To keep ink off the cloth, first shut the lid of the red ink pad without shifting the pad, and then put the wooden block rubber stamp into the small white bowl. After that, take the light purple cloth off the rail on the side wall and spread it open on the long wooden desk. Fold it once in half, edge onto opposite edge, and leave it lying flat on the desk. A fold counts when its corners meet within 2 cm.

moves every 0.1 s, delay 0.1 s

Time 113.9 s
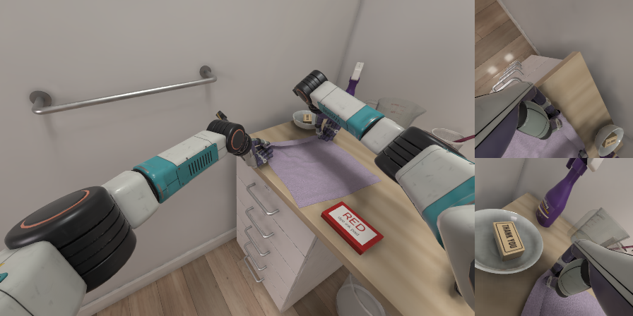C539 R582599406500600500596500529000t515542623i519553620m505549623r488548620l472550606e586558321 L527595384579514560523403491000t514458623i519447620m504450624r488452620l472450606e456556282

R503477493499500501500 L502484493499502502500
R504471489499500502500 L504480490499503503500
R507470482499499504500e523486491 L506477484498505505500
R511472475498499504500 L508478477496507507500
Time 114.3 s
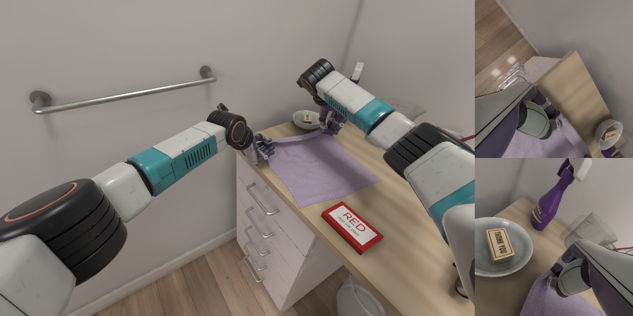C539 R583590403498600500596502529000t515542623i519553620m505549623r488548620l472550606e590555320 L528589381580517557526404492000t514458623i519447620m504450624r488452620l472450606e453553283

R513477468498499505500 L511480471495508509500
R515484463498499507500 L514483467495509510500e494480503
R517489461497499507500 L513488465495510511500e496480503
R515494463497498506500 L511493466495510511500e498484502
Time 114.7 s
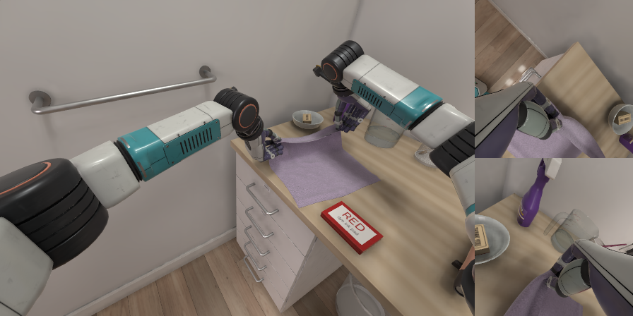C539 R588580390491600497595510531000t515542623i519553620m505549623r488548620l472550606e605548311 L532581368583531546538408495000t514458623i519447620m504450624r488452620l472450606e449545284

R511500467498498506500 L510500470495509509500
R509507470498498505500e522421472 L511506472495508508500
R509513472498499505500e509430478 L510512474496507507500
R512517472498500505500e505452479 L509516476497505506500
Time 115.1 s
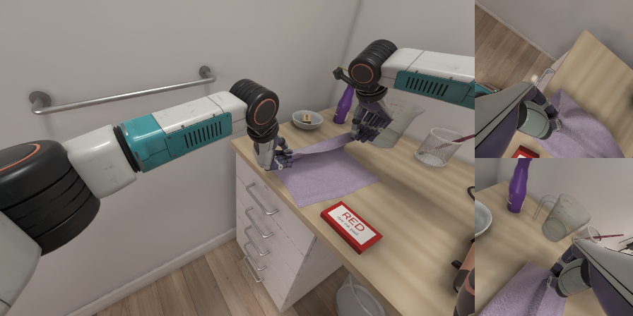C539 R593581375483598494592518534000t515542623i519553620m505549623r488548620l472550606e619522297 L537581354583547532551414495000t514459623i519447620m504450624r488452620l472450606e449540285

R512519472498500504500e503468482 L510519476497505506500
R512519474498500503500e502476485 L511518478497506505500
R509517480499500503500 L508517482498504504500
R506516485 L505516486499502502500
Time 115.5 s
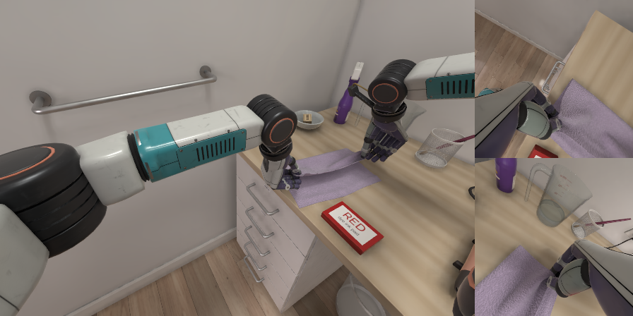C539 R598589363477597491591524533000t515542623i519553620m505549623r488548620l472550606e620506289 L541589343580555522558419494000t514459623i519447620m504450624r488452620l472450606e451542285

R504516489 L503515489e500514498
R503516491 L503514492e501519496
R503514492 L502513494500500501500e502515497
R502510494 L502510494e501508498
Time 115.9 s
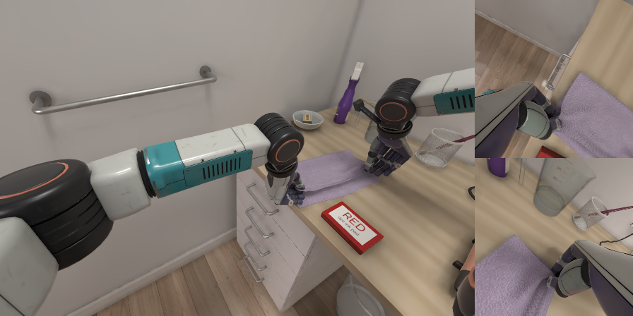C539 R600597357476597491591526533000t515542623i519553620m505549623r488548620l472550606e621504288 L543597338580557520559420494000t514459623i519447620m504450624r488452620l472450606e451548284

R501505497 L501506496e500504499
R500501499 Le500501500
hold
L500499500
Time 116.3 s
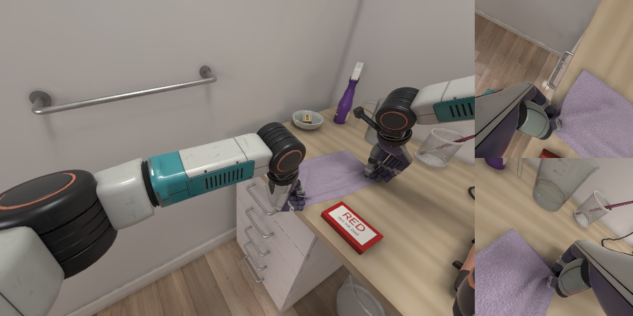C539 R600599356476597491591526533000t515542623i519553620m505549623r488548620l472550606e621504288 L544600336579558520560420494000t514459623i519447620m504450624r488452620l472450606e452550283

hold
hold
L500500500
hold
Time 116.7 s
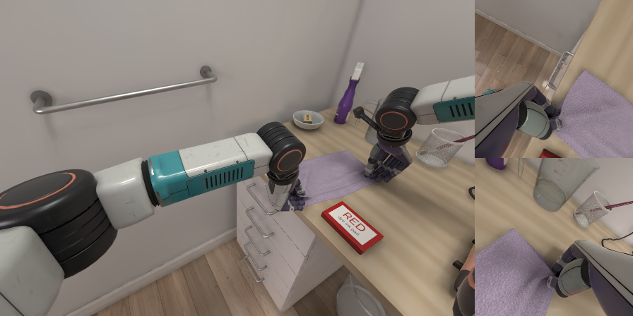C539 R600599356476597491591526533000t515542623i519553620m505549623r488548620l472550606e621504288 L544599336579558520560420494000t514459623i519447620m504450624r488452620l472450606e452550283

hold
hold
R502495497 L500495497
R503492494 L501492494
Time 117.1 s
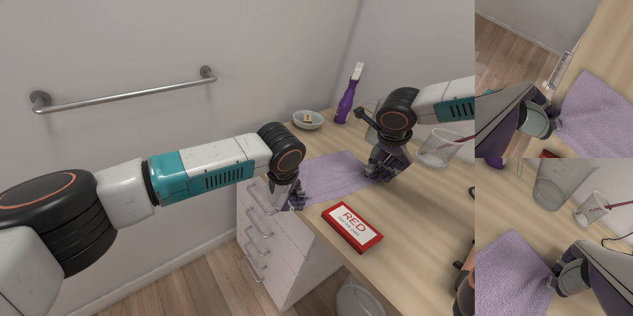C539 R601599356476597491591526533000t515542623i519553620m505549623r488548620l472550606e621504288 L544600336579558520560420494000t514459623i519447620m504450624r488452620l472450606e452550283

R503495492 L500494493
R504500493 L501500493
R504504494 L501504493
R504505494 L501506494e498509497
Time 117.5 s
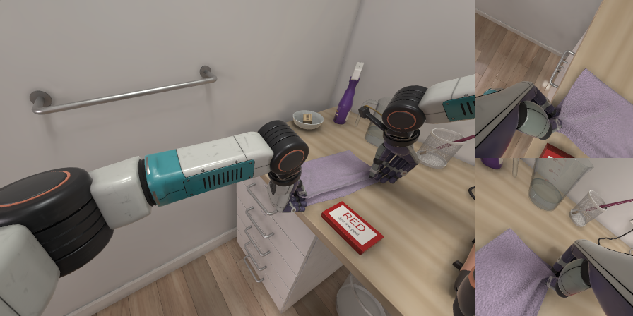C539 R602598353476597491591526533000t515542623i519553620m505549623r488548620l472550606e620500285 L544598334579558520560420494000t514459623i519447620m504450624r488452620l472450606e451549283

R502503497 L500504496
hold
R500500499
hold
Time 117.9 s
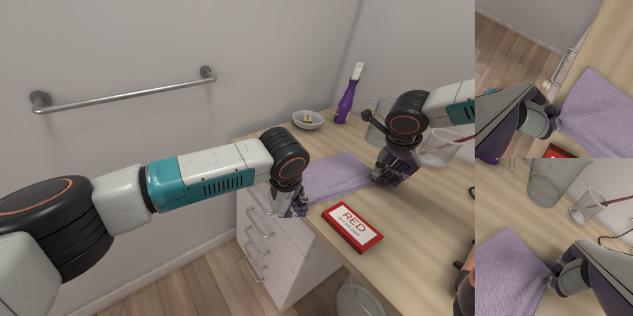C539 R603599351476597491591526533000t515542623i519553620m505549623r488548620l472550606e620500285 L544600332579558520560420494000t514459623i519447620m504450624r488452620l472450606e450552283

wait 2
Rt503523488i501489495m500493496r500501500l500501500 L500498500t504476488i501511496m500507496l500499500
Rt501515493i501493497m500497497r500503500l500502500 L500497500t503485493i501507497m500504497r500498500l500498501
Rt500501498i501501501m499507501r500509501l500506501 L500496500t501498498i501499501m500496499r500497499l500493501
Rt499501499i501500500m499504500r500505500l500504501 L500495499t501499499i501499500m501498499r499494501l500496501
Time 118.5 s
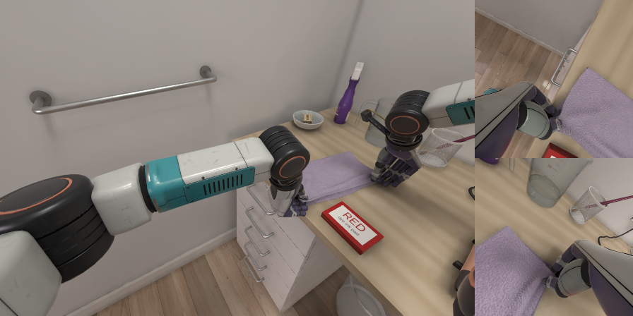C539 R603599351476597491591526533000t516541623i521553620m505549623r488549620l472551607e620500285 L544599332579558520560420494000t514459623i520448620m503449623r488451620l472449606e450551283

Rt499498499i500504501m499507500r500506500l501506501 Lt501502499i501496501m501494499r500493500l500495501
Rt500494499i500507502m499507499r500506499l499507501 Lt501506499i501493502m500491500r500490501l499492501
Rt500489499i500511502m500509500l500507501 Lt501510499i500489503m500489500r500493500l498489501
Rt500492500i500507501r500507500l501505500 Lt500507500i500493502m500493501r500493499l500493500
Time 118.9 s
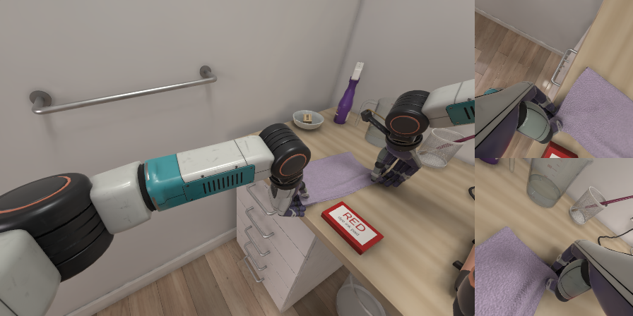C539 R603599351476597491591526533006t515537622i521559622m504558623r488558619l472559608e620500285 L544598332579558520560420494006t515463622i522442622m504441623r488442620l471440608e450551283

Rt500496500i500502500 Lm500498500r500496499l502497500
Rl501502500
Rt500501500 Li500501500m500499500
hold
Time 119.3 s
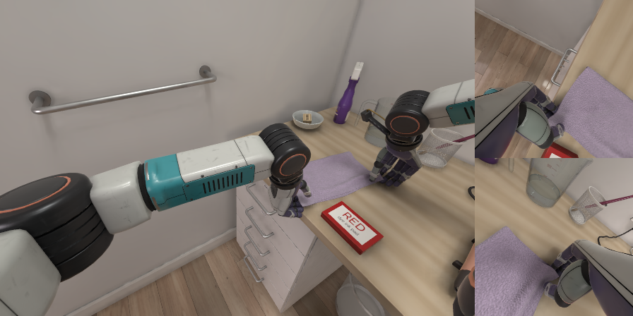C539 R603599351476597491591526533016t515531622i521563622m504563623r488564620l473563608e620500285 L544598332579558520560420494016t515468622i521436623m504437623r488437619l473435608e450551283

Rl500501500
hold
Rl499501500
hold
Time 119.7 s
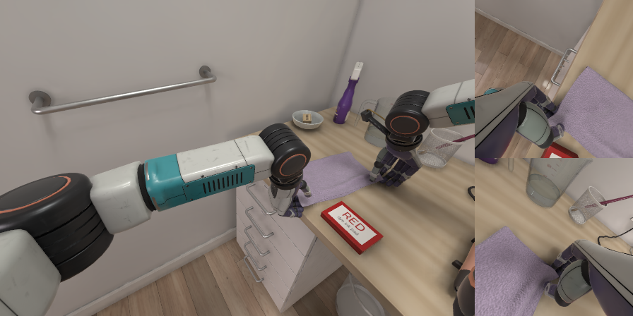C539 R603599351476597491591526533015t515532622i521563622m504563623r488564620l473564608e620500285 L544598332579558520560420494016t515468622i521437623m504437623r488436619l473435608e450551283

hold
R498500501 L499500501
R499500501 Lm499499501
hold
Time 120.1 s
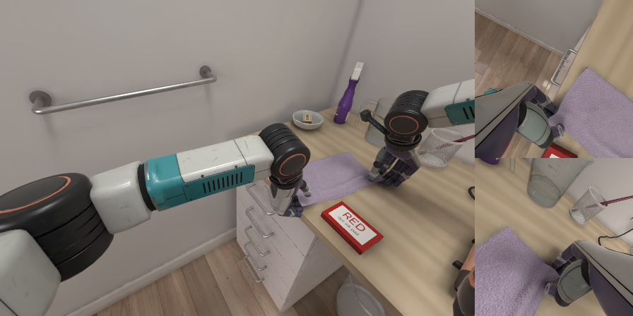C539 R603600352476597491591526533015t515532622i521563622m504563623r488564620l472565608e620500285 L544598332579558520560420494016t515468622i521437623m504437623r488436619l473435608e450551283

hold
hold
R503496501 L497497498m500499500
R506492503500500499500 L494494497
R509491505501500497500 L489494496
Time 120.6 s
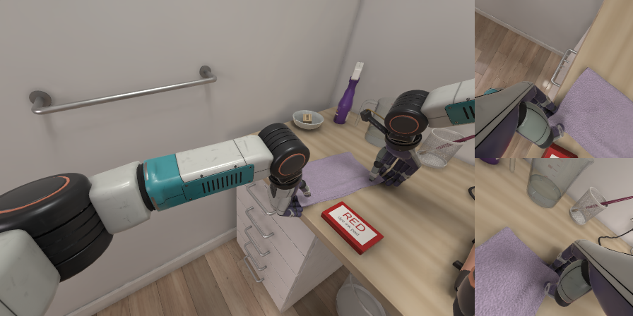C539 R603599352476597491591526533015t515532622i521563622m504563623r488564620l472565608e620500285 L543598332579558520560420494016t515468622i521437623m503437623r488436619l473435608e450551283

R512491508502499495500t500497500i500503500m500503499r500502500l501502500 L485496494
R508487510502496493500r500503500 L483497494501501499500
R501481510502493492500m500502500r500502500 L482496494503501499500
R495478509502491492500t500496500i500504500m500504500r500504500l500503500 L478493493506502500500
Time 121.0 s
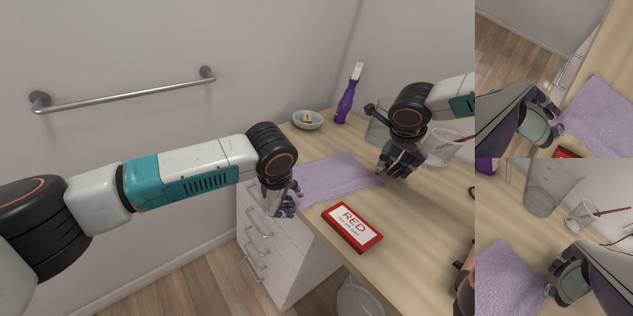C539 R608595355483598493591518536020t515530622i521565622m504565622r488565620l473566608e620499285 L537596330580557520559420493016t515468622i521437623m503437623r488436619l473435608e443551281

R491477509502489493500t500497500i500503500m500503500r500503500l499504500 L474489492511503500500
R487480512502489494500t500495500i500505500m500505500r500505500l500507500 L470487493514504500500
R485483515501489495500t500498500i500502500m500502500r500502500l500504500 L469487493515505499500e463510480
R484487517501488497500t500495500i500505500m500505500r500504500l500505499 L469486493516506499500e466523474
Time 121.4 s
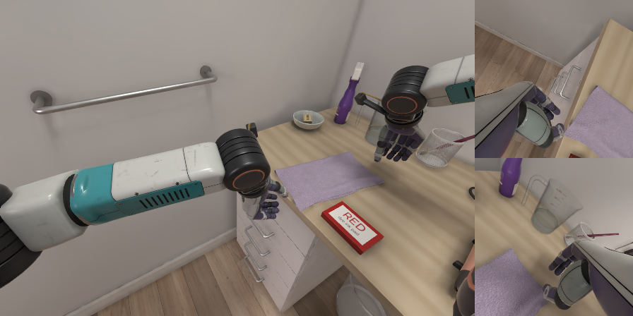C539 R605585360495600494586507551027t515526622i521569622m504569623r488570620l472571608e619497285 L526591327581553526559422478016t515468622i521437623m503437623r488436619l473435608e429550277

R482491519501488498500t501498500i500502500m500502500r500502500l500502500 L469486494516506500500e466519473
R481493521500489498500t501495500i500505500m500505500r500505500l500505499 L468486494516505500500e467513472
R481495523500489498500t500498500i500502500m500502500r500502500l500502500 L468486493516505499500e468516468
R480495523500488498500t500495500i500505500m500505500r500505500l500505499 L468486492516505499500e469513465
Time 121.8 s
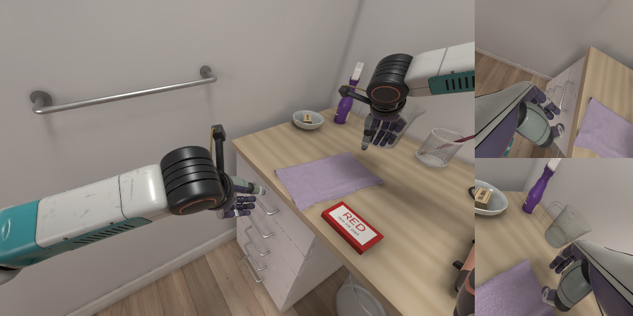C539 R597581369501600494576504565035t515523622i521573622m504573623r488573620l473575608e619501290 L512585325583546531555430455016t515468622i521437623m503437623r488436619l473435608e413558265

R480495522501488498500t500498500i500501500m500502500r500502500l500502500 L468486493516505499500e469505465
R480495523501488499500t500495500i500504500m500504500r500505500l500504499 L469486494516505499500e469500464
R481496524500488499500t500498500i500501500m500501500r500501500l500501500e498538515 L470487494515504499500
R487497520500491499500t500495500i500504500m500504500r500504500l500504499e496529513 L479490496511503499500
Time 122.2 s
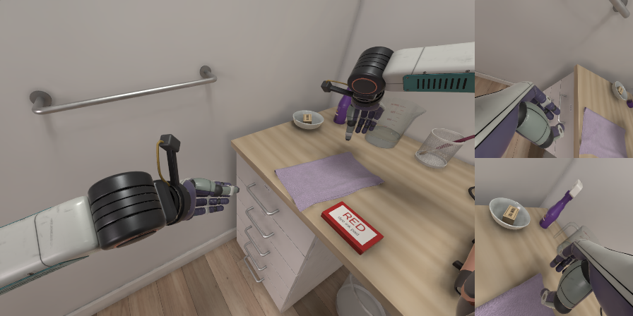C539 R588578380505600494562502578043t515519622i521577623m504577623r487578620l472579607e618513296 L498578322586536535550443435016t515468622i521437623m503437623r488436619l473435608e399561249

R493498515501494499500t500493500i500507500m500507500r500506500l500506498e494503509 L488495497506502500500
R493498515501494499500t500490500i500510500m500510500r500510500l500508498e490483510 L492496498504502500500
R490498517501494500500t500498500i500502500m500501500r500502500l500501500 L493497498503501500500
R489499524501492500500t500498500i500502500m500501500r500502500l500502500 L496499499
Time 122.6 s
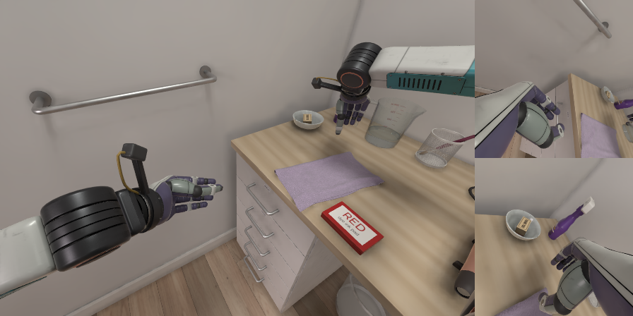C539 R584578388507600495553501585058t515511622i521584623m504585623r487585620l472586605e615516302 L490575321588532535547452426016t515468622i521437623m503437623r488436619l473435608e393560241

R488500531500490500500t500498500i500502500m500502500r500502500l500502499
R488502535500489500500t500493500i500506500m500507500r500506500l500506498
R490502538501489499500t500499500i500501500m500501500r500501499l500501500
R492503539501490499500t500497500i500502500m500503500r500503499l500502499
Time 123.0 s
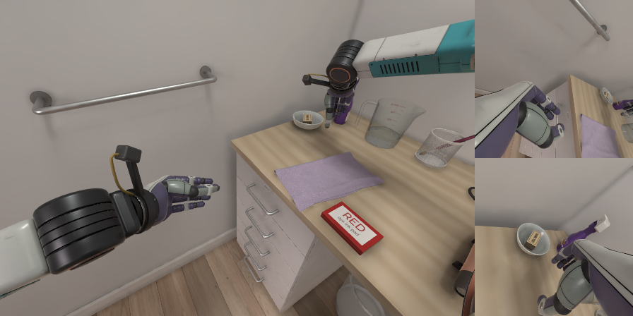C539 R579578399508600495542501591063t515509622i521587623m504587623r487587620l472588605e604506310 L489575320588531536547452426016t515468622i521437623m503437623r488436619l473435608e392560240

R492504539500490500500i500502500l500502499
R493504539500490500500t500494500i500506499m500506500r500506500l500505498
R494506537501491500500t500499500i500501500m500501500r500501500l500501500
R495510532501494500500t500496500i500503499m500503500r500503500l500502499
